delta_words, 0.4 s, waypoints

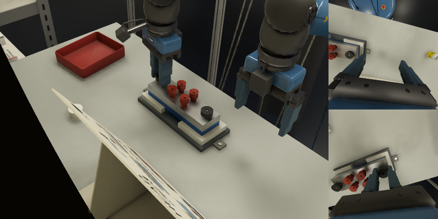R -3 528 707, 0 100 1, -50 -1 86, 27. L 195 478 519, 0 100 0, 68 0 -73, 94. Base. Camera 608, 1 67 74, 100 -1 0

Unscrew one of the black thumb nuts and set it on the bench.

R up 3 close 4 B500500500
